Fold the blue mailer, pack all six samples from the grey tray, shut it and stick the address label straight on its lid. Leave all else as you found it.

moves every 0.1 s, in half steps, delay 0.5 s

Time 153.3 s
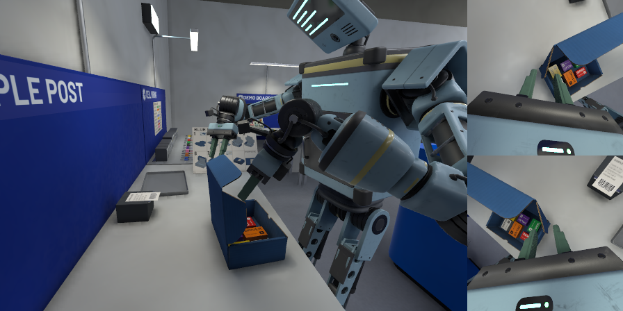C514 R486552455483586452416512552039e512521554 L509552372458586529538487592041e596536328

R484500514484546420540 L496500482559454443540
R486500512488542418540 L494500482557456439540
R486504510490542416540 L494502484555460437540
R486506508490540414527 L496506486555460435527
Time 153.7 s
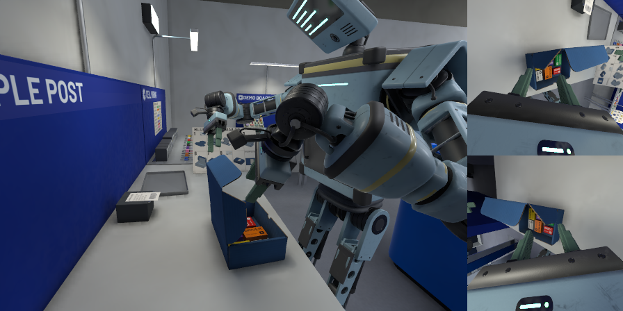C514 R482547461510578438462561570050e515519560 L510547365473578557490439579050e595535328

R486508506490540414500 L494508488555460435500
R486510502494538416500 L490510490553462433500
R486512498498536416500e504516492 L486512494551466431500
R486516494504530414500e500512488 L486516496546470425500
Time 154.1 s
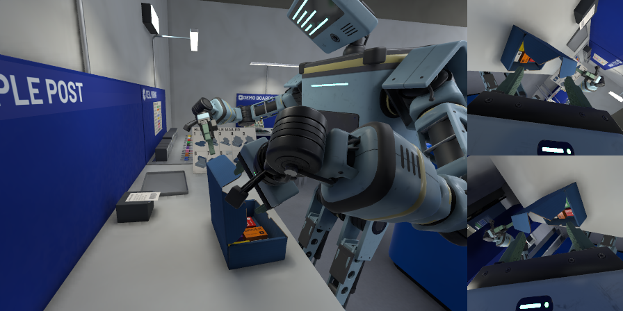C514 R479547464530558425529570565096e517523560 L509547361481558579439430536096e592537330

R488518492510524412500 L486518500540476419500
R490520486514518410500 L484520504538482417500
R490518484516516410500 L482518508538484417500
R490522482516518410500e499530468 L480522510538484415500
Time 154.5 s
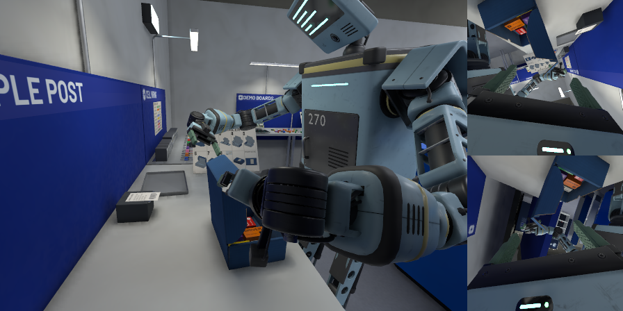C514 R476549464536533413581534547108e518528558 L507549359479533592407466491108e590540333

R490524480516518408500e509546464 L480524510538484415500
R490526478516518408500e511546466 L478524510538484415500
R486526478516518408500 L476524509538484415500
R488520484512514426500 L480518506531486433500
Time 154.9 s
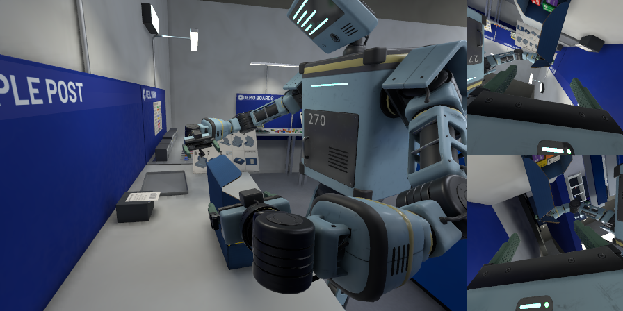C514 R474552462539516410589469533108e516531553 L503553360479516596408531475108e586541337

R494510492505506464500 L490510504515492466500
R500502498502502492500
L502500500500500500500
hold
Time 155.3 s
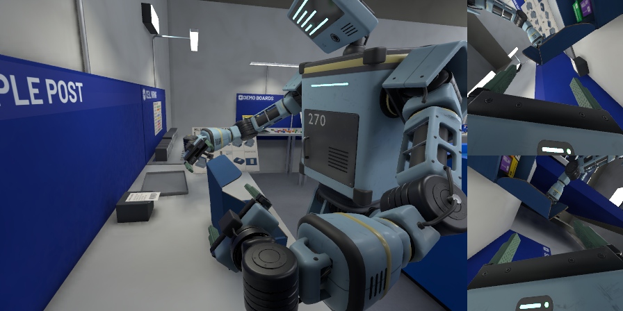C514 R471558457534502406550415516108e518540546 L498558362473503596451585484108e582542340

hold
R509500470 L491500530
R519500440 L481500562
R524500425 L480500574
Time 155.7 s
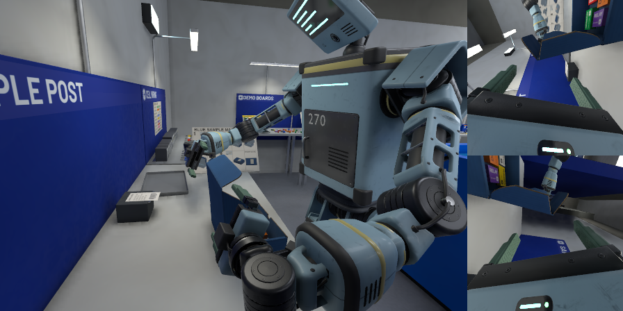C514 R470559456531500405536407511108e519540545 L497559362470500595465593489108e582543341

R524500427 L480498572
R524500427 L480498572e496514518
R524500429 L480500570e494512518
R523500437 L485500564e496512518
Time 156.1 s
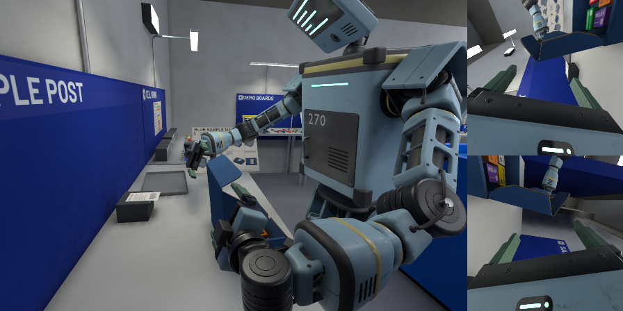C514 R472559450531500405536407512108e518542543 L495559369470500595464593489108e583546343

R523500449 L489500556
R523498455 L493498548
R521500460 L495500546
R521500464 L497498542
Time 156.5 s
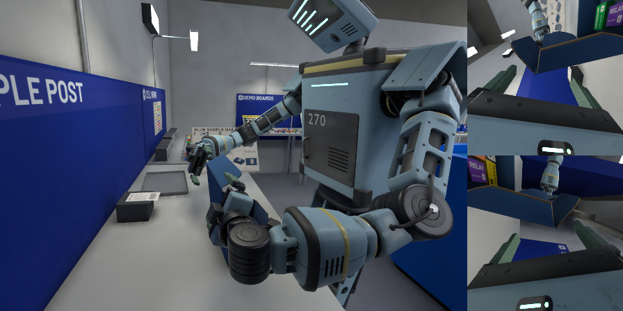C514 R478559434531500405536407512108e518545536 L491559385470500595464593489108e582549347

R519500468 L497498538
R515500472 L497500532
R514500480498500502500 L501500526500500504500
R528500493494500518500e508506514 L520500522494500518500
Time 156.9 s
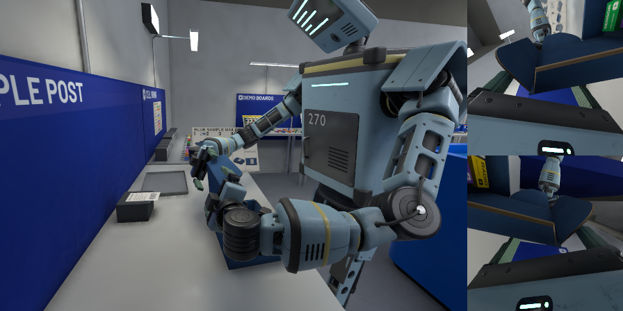C514 R482559425531500405536407512108e518546532 L489559395470500595464593489108e581551350

R550500503489500534482 L541500525491500534482
R560504509487500542500 L551502527489500542500
R560508509485498542467 L553506527489500544462
R558514507485498542500 L553512527489500546500
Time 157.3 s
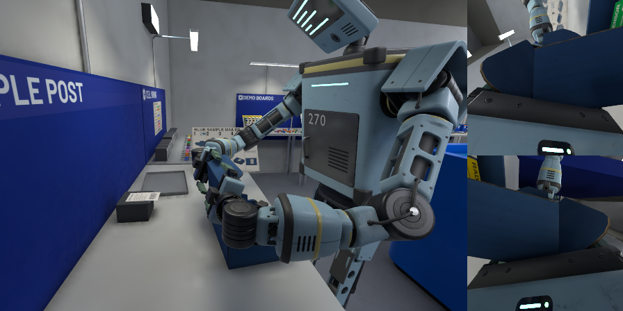C514 R486559418531500405537408512108e519548529 L489559402470500595464592488108e581553353

R556520507485500544479 L551516527489500544477
R556524507485500544500 L549522527489500544500
R552528507485498542493 L547526525489500544494
R550534507485498542500 L545530525489500544500
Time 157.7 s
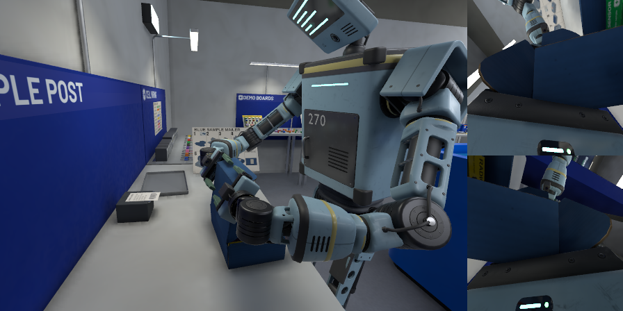C514 R495559421531501405558421518084e522550535 L497559405470501595443580481086e589556352

R546538507483500542500 L541534525489500544500
R544540505483498542500 L537538523489500542500
R542544505485498542500 L534540521487500542500
R538546503485498542500 L530544521487500544500
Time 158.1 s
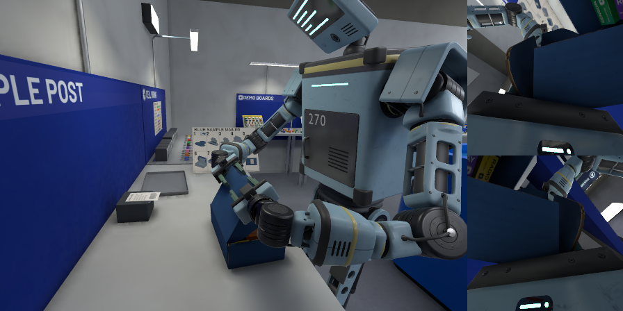C514 R507564425531501405582450526050e532556541 L510564409470501595418551474050e603563353

R536548503485498540500 L526546519487500542500
R528544505493498538500 L522544514483500534500
R522540508501498536500e512500512 L518538506475500529500
R514538512511502536500 L514536498468496523500
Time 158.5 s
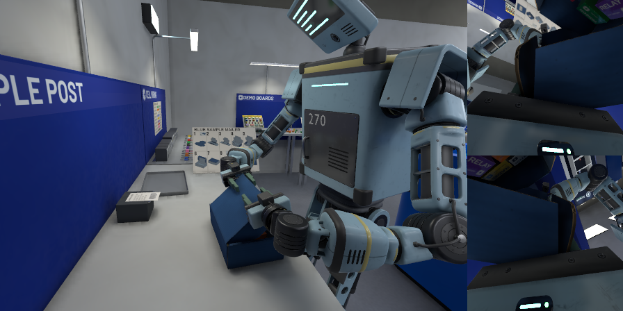C514 R516572428530502405594482530050e541561544 L518572412470501595406519470050e612567357

R510536516517504532509 L512534492468494517509
R508530518520504514500 L512526490476496503500
R504520516520502496515 L514518492486498486514
R506514514520502482500 L514512496493498474500
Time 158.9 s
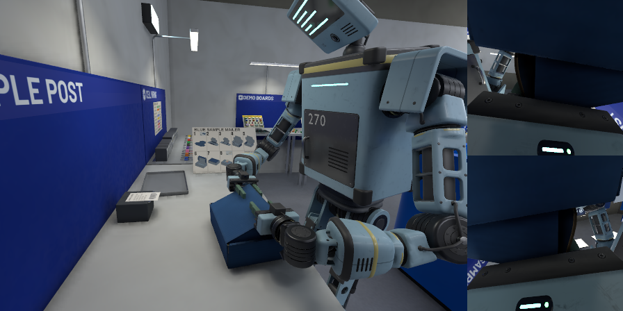C514 R521581430530505405595512530051e547564544 L524581413470505595405489470051e617568360

R506512512519502474500 L512510496499498468500
R506514510515500474500 L508510498503500472500
R502516506512500478500 L504514498506500478500
R502518502506500484500 L502516500504500484500
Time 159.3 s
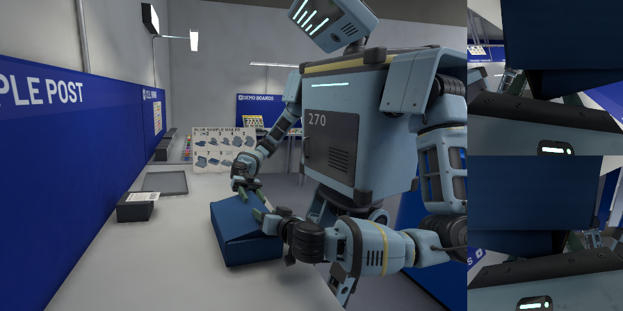C514 R523586432527520406593519530070e546560550 L527587412467521592406481471070e621567357

R502516500502500492500 L500514500502500492500
R500514500502500496500 L500512500
R500510500 L500508500
hold
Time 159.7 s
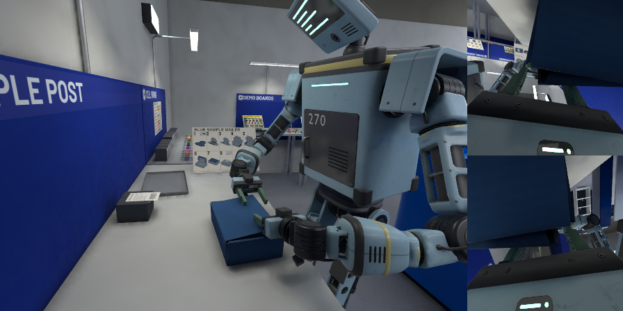C514 R524589434530526408595499531070e543558551 L529589411471526592405501470069e620565354

hold
hold
R500486502 L500484500
R496466504502500500494 L500462496500500500494
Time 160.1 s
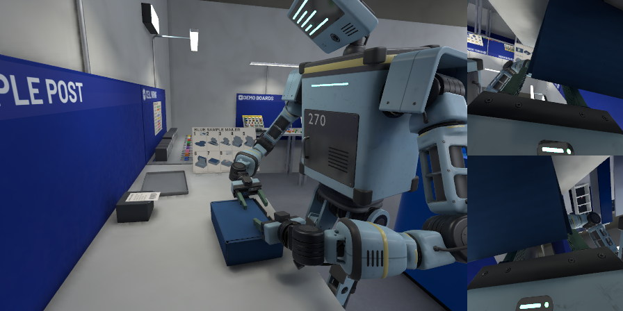C514 R524592434531525408595495531070e543559550 L529592411472526592405505470069e620566354

R474442523 L494438480
R453434543500502502512 L485430466496500498494
R431458543498518516500 L469450471474502493500
R415488534499534532500 L456478481454502489494
R397504532499542538500 L440488485444502487500
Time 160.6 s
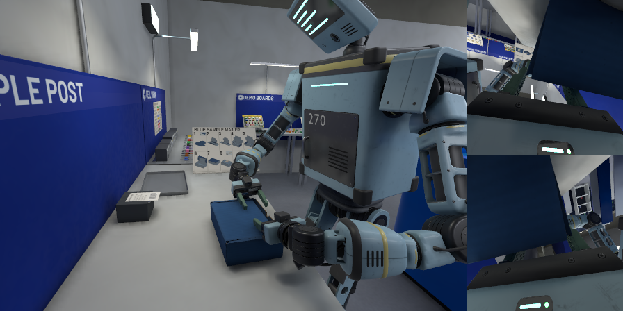C514 R524591434531526409595495531070e543559551 L529591411472526592405505470069e620565354

R381506537499544538500 L428488484440502485494
R375506541499542538500 L422486482440502485500
R373504543499542540500 L428486480444500487494
R375504543499544540500 L456488487466500493500
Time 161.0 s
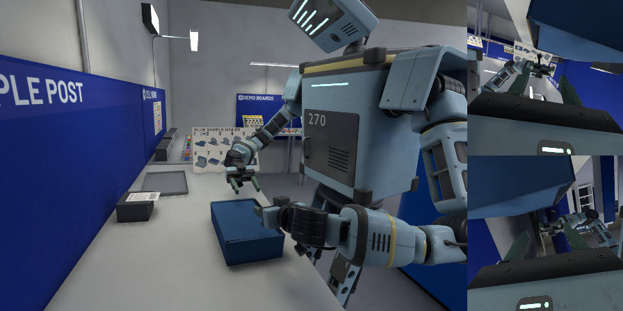C514 R512580442520528406598503522075e541551560 L524578406474539588405504470052e612558344

R377502543499544538500 L486494496488500498494
R377502545501544538500
R377500545501544540500 L502500500500500500494
R377502545501544538500 L500502500500500500500
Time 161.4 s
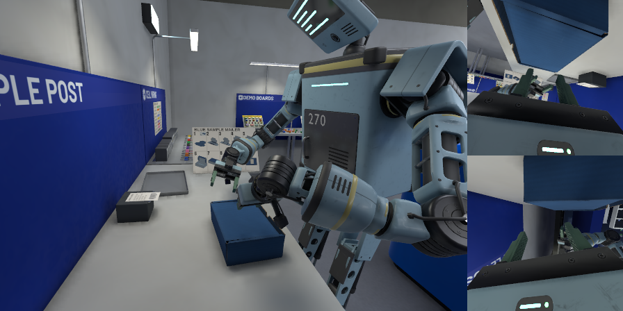C514 R487581450482528406594531491075e545553561 L508575402481575563405501470040e587548342

R387506542499540534500 L500502500500500500494
R433504525498526522500 L500500500
R480506506 L500500500500500500494
R498500502
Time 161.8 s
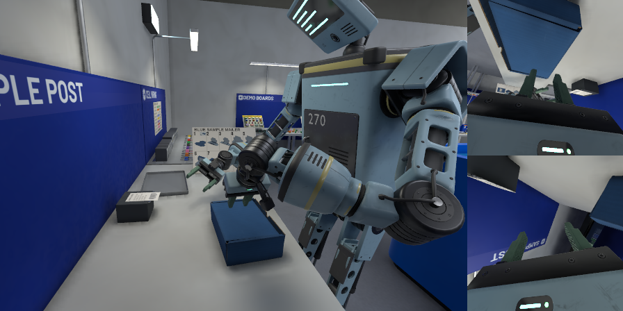C514 R459581460446516418573557463075e549562550 L505574400483582555405500470028e584546343

L500500502500500500494
L500500500
L500500500500500500497
R500500496
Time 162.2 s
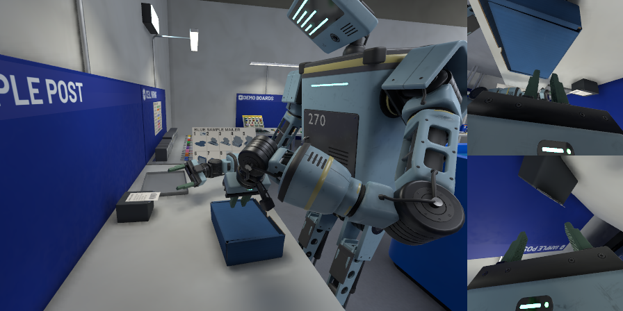C514 R440582467426503432550569448075e552570531 L505574400483582555405500470016e583546343

R500502496 L500500500500500500497
hold
R500500500
hold
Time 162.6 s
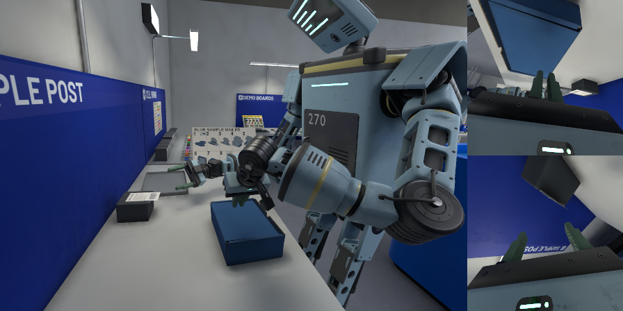C514 R440581467426503433550569448075e552570531 L505574401483582554405500470005e583546343

hold
R490520490527500523494e503510450
R480542480551498545500e502514396
R477550470559498551494e490504388
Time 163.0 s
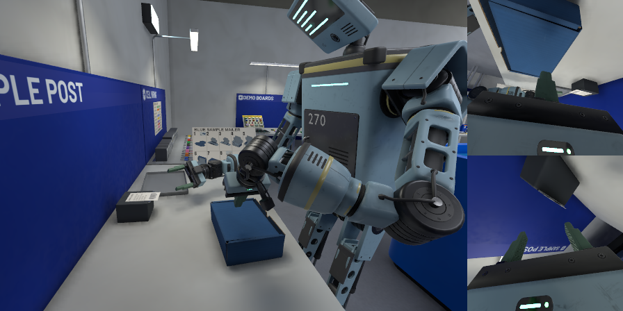C514 R440582467426503433550569448075e552570531 L505574400483582554405500470000e583546343

R475542473561498553500e476490418
R471532475553498547494e465482441
R467524473535500531500
R467514471518500516494
R471506475
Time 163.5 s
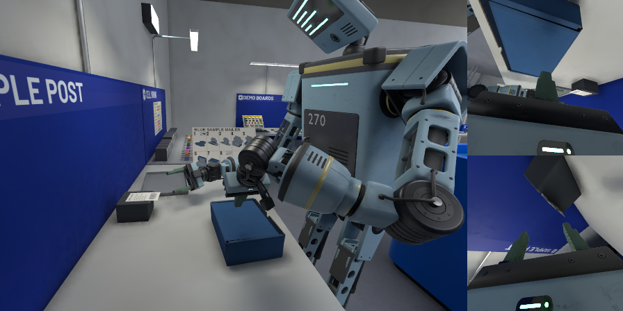C514 R437587464426503433533589467065e551571514 L505574401483582554405500470000e583546343

R480504482504500500494
R490502492
R498500498500500500494
hold
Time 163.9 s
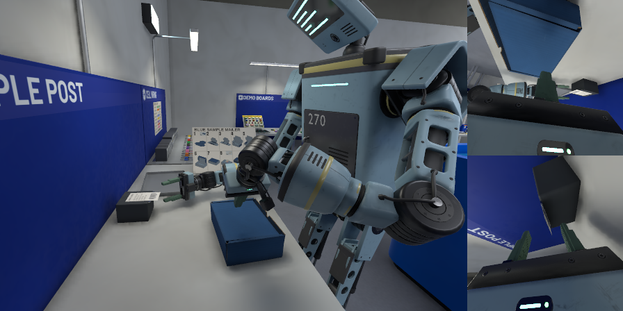C514 R431594458426502433504600498054e542567504 L505574401483582554405500470000e583546343

R500498500500500500494
hold
R500502502500500500494
hold
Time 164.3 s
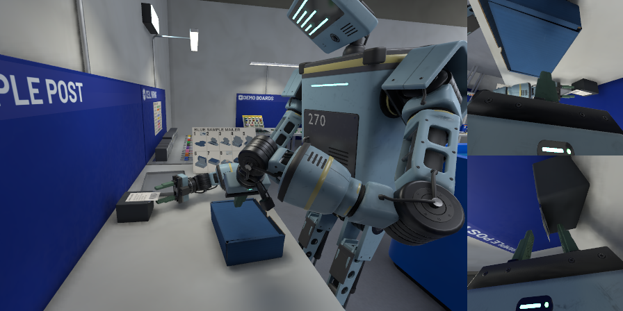C514 R428594455426503433503600501042e539564502 L505574400483582554405500470000e583546343

R500500500500500500494
hold
R500500500500500500494
R500500500
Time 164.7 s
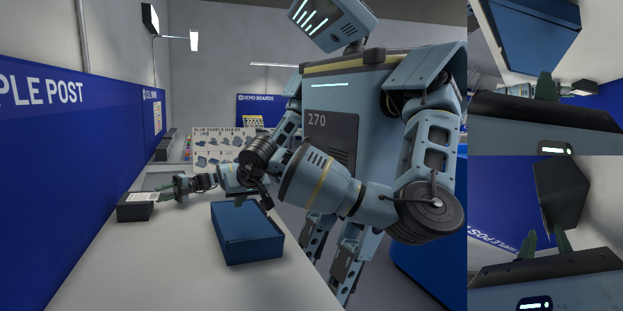C514 R428594454426503433503600501030e539564502 L505574400483582554405500470000e583546343

R500500500500500500494
hold
R500500500500500500496
hold
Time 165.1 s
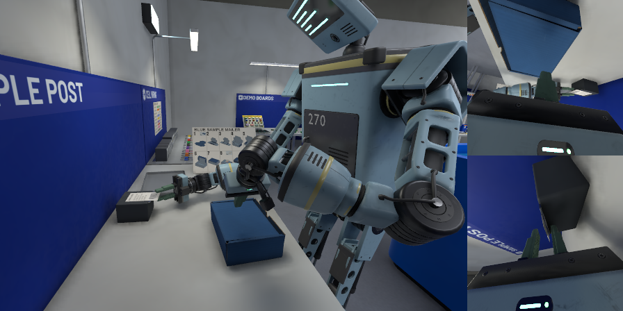C514 R428594455426503433503600501024e539564502 L505574400483582554405500470000e583546343

R500500500500500500497
hold
hold
Re498500512
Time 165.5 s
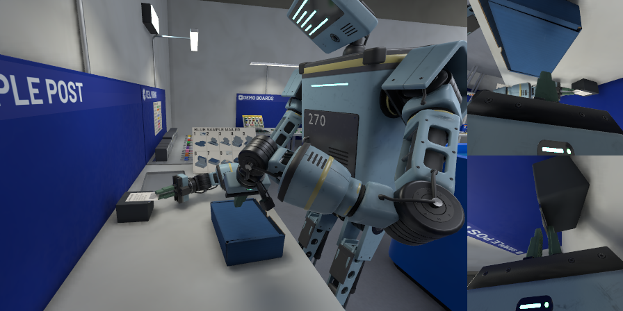C514 R428594455426503433503600501006e539564502 L505574400483582554405500470000e583546343

Re498502522
Re497500524
Re497500524
R500498502
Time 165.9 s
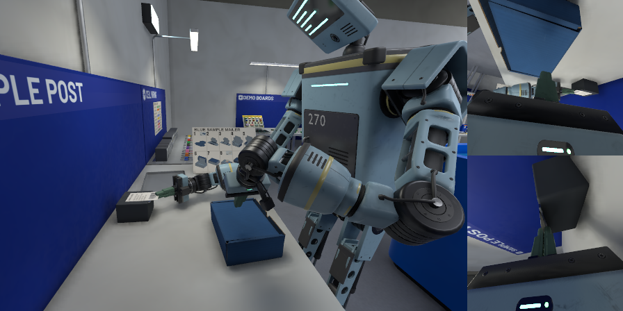C514 R428594455426503433503600501000e539564502 L505574400483582554405500470000e583546343

R504494502
R508484502
R516476504e523514532
R522466506
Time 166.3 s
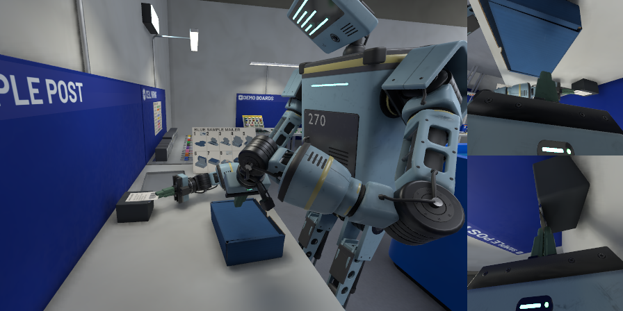C514 R428594455426503433503600500000e538565507 L505574400483582554405500470000e583546343

R530458505
R540448505
R552440505500502500500
R558438501
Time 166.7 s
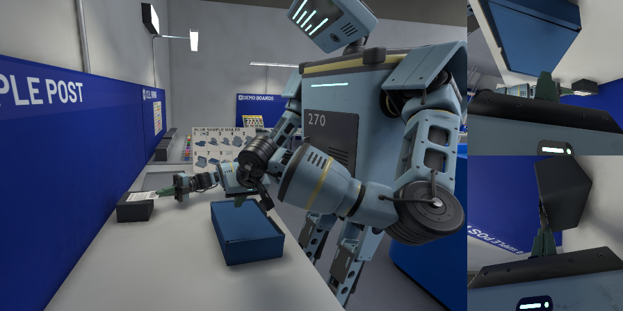C514 R429592455426503433503600501000e541566511 L505574400483582554405500470000e583546343

R558454493498498502500
R554478487498496500500
R554492483
R554494487502500496500
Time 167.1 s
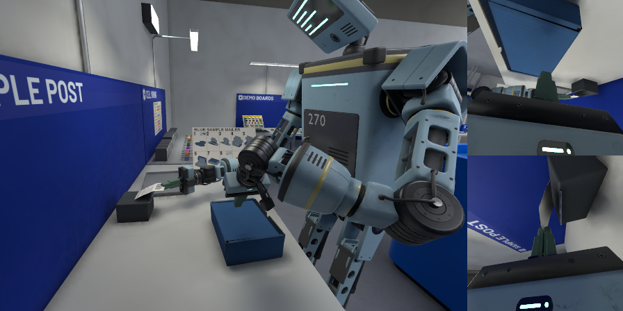C514 R435583456426503433504600501000e546569520 L505574400483582554405500470000e583546343

R573500474502498494500
R591502468502496496500
R603508462502494494500
R603506460
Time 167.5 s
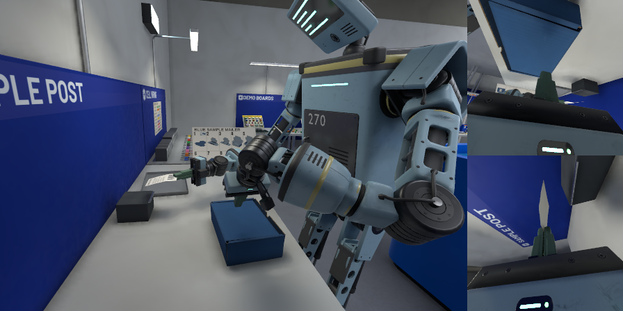C514 R449574454426503433504600501000e541559548 L505574400483582554405500470000e583546343

R603508460500496496500
R605508460500496494500
R605506460502496494500
R605506460502494496500
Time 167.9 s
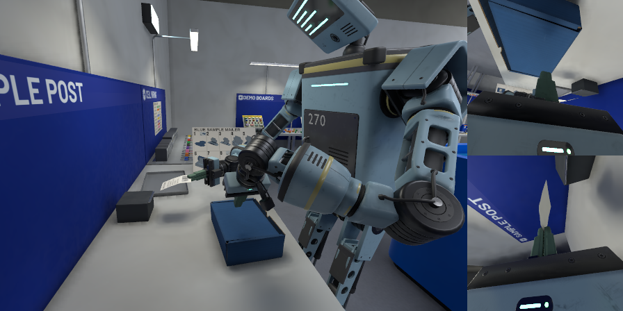C514 R463574450427506432507600502000e541556553 L505574400483582554405500470000e583546343

R605506460502494496500
R605506460502496494500
R605506460500496494500
R601506462500496496500
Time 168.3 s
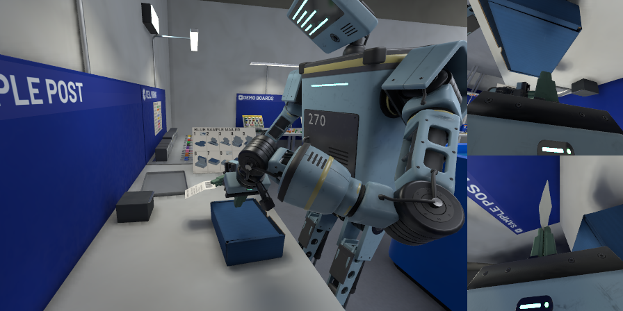C514 R489575440430510429511599503000e547560553 L505574400483582554405500470000e583546343

R565504475
R524500491
hold
hold
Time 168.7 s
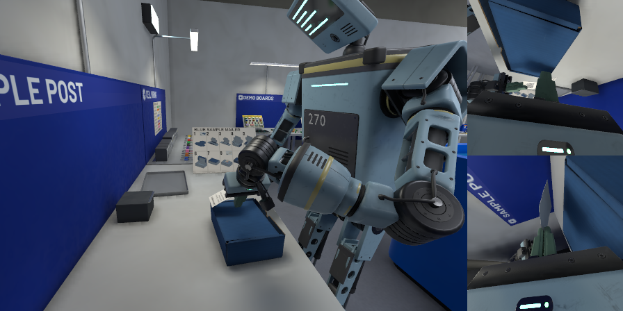C514 R509576433432513428515599504000e554564549 L505574400483582554405500470000e583546343

R498502500
hold
R496506500 L498506510
R490518500498500498500 L495518530500502500500
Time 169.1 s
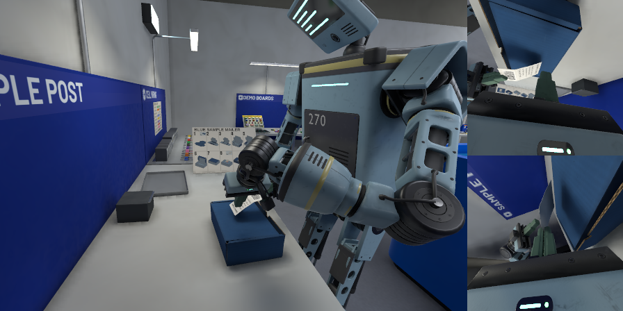C514 R524577427434514427516599505000e561568545 L505574400483582554405500470000e583546343

R488532500 L491528546
R492542500498500498500 L489530550500502500500
R498544500500500498500 L489530550500504500500
R500538500502500496500 L489530550
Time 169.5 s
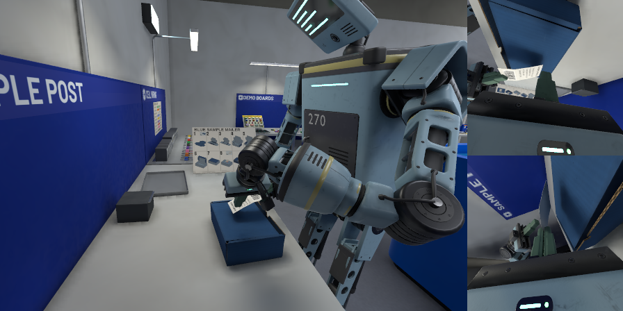C514 R523577427434514426516599504000e561568545 L505574401483582554405500470000e583546343

R500528500502500494500 L489530550
R500520502502500494500 L491530550500502500500
R500512502502500496500 L493530540
L496536520
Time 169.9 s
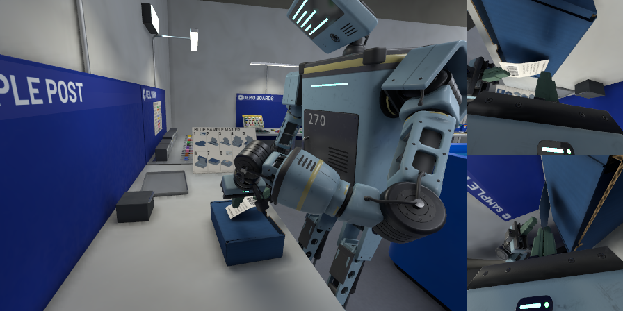C514 R522583427434514426517598503000e562569545 L503579409484582555404500471000e580549348

L498536504
L500530500
L500520500
Re484496498
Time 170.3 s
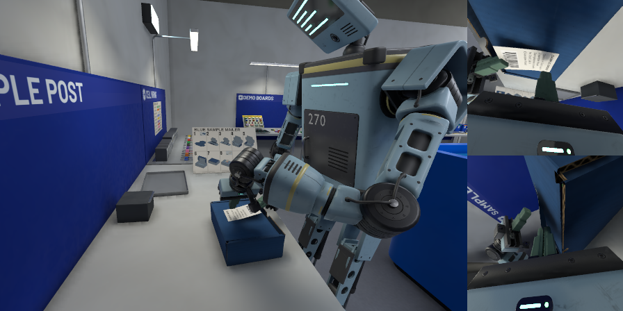C514 R522590427434517427521598504000e563569544 L501586420485582555404500473000e577552356

Re470492499
R498500500500500500508e466492499 L500508500
Re478494500
R498498500
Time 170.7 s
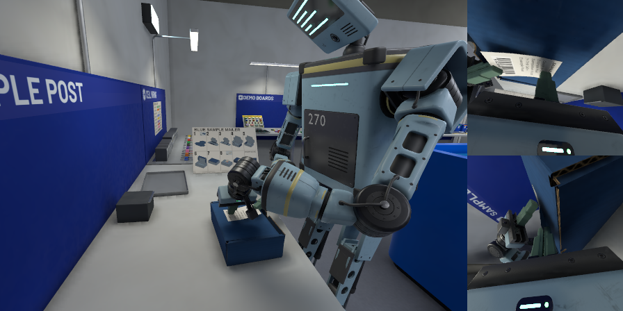C514 R522590428435518427522597505000e563569544 L500593422485582555404500474000e577554359

R498496500
R500496500
R506496508
R516494518 L500506500
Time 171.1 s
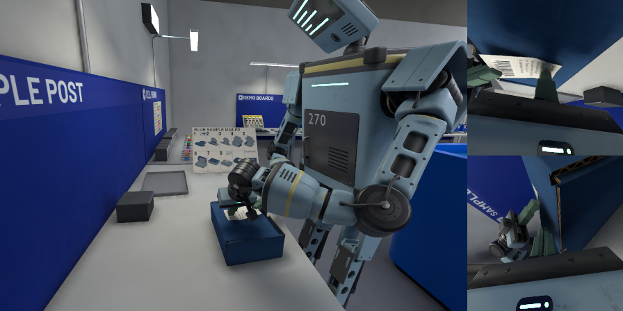C514 R522590427434518427522598505007e557568544 L500594422485582555404500474000e577554359

R525494525 L504494502
R521488532498500500540 L510482504
R503468562500500500540 L528480507e514498482
R482446596500502500537 L548490511
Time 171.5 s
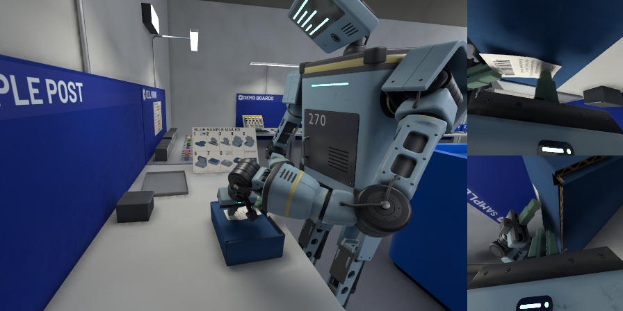C514 R522590428434518427522598505007e557567545 L500594422485582555404500474000e577554359

R467444619498508502500 L542512511
R459450625498514506500 L522528508
R455456627498518508500e492408590 L508522504
R455460623498518508500
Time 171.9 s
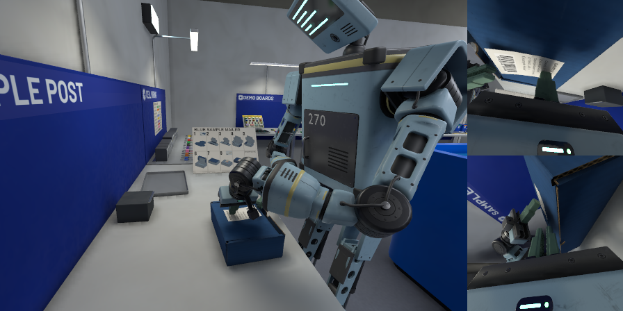C514 R526587434435518427522597504021e559564554 L502591423485582555404500473000e579554357

R470476579498512506500 L504492500
R489492528 L510478502
R496498504 L528476507
L548492511
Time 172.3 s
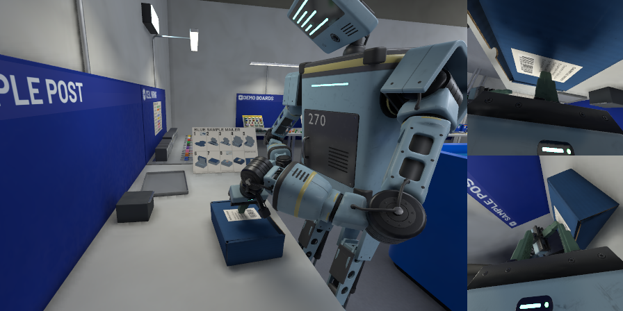C514 R520577457431517430521598503050e558551571 L509594425485582555404500473000e583556356

L544516511
L524530507
L508524502
hold
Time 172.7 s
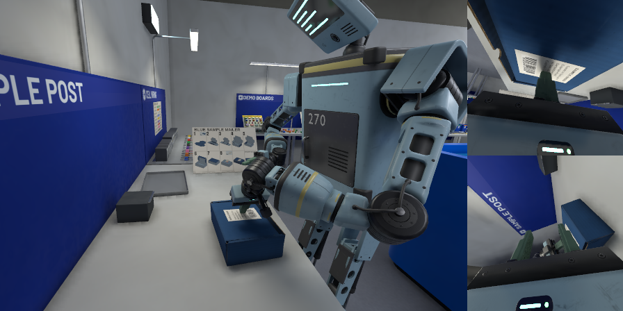C514 R513572474424514436517598501050e556537582 L511591426485582555404500474000e584556355

L502490500
L506472496500500500540
L507450458500500502540
L508440412500500500540e517462436
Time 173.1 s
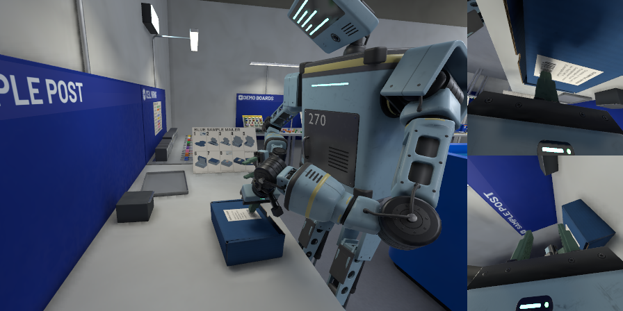C514 R514572474424514436517599501050e556537581 L518594427485582555404500474000e589558354

L508436390500502500535
L508436388
L506440398
L506448412500500498500
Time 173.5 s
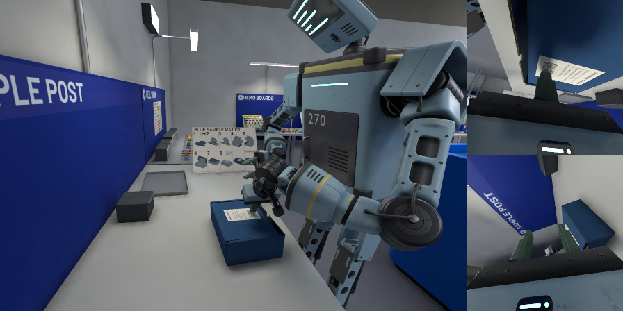C514 R513572474424514436517599501050e556537581 L519592427485582555404500474000e589558354

L505462434
L503474454
L501486476
hold
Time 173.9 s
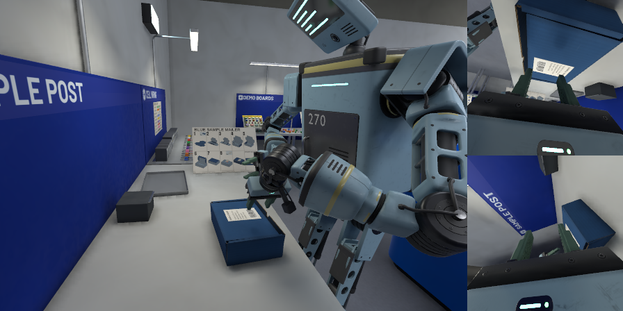C514 R513572474424514436517599501050e556537581 L521576403485582555403499474050e596546336

L500500500
hold
hold
hold
